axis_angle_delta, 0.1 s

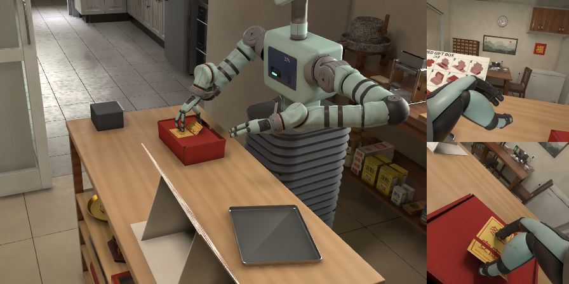R 481 -19 94, -14 11 -98, 99 -2 -14, 61, tips 12 6 106, 17 77 107, 4 83 105. L 476 281 202, 45 -72 -53, -89 -39 -22, 27, tips 13 -19 105, 18 -59 105, 3 -59 105. Base. Camera 1242 1450 877, -45 -77 -46, -87 48 5

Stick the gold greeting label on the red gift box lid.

right position: -0.1 0.1 -0.6; rotation: -0.05 1.00 0.00 3.0; gripper: 4.3; thumb: 0.1 1.2 -0.1; index: 0.0 -0.7 0.0; middle: 0.0 -0.5 0.0
left position: 0.0 0.0 -0.1; gripper: 2.7; thumb: 0.0 0.0 0.0; index: 0.0 0.1 0.0; middle: 0.0 0.0 0.0
base: 0.0 0.0 0.0
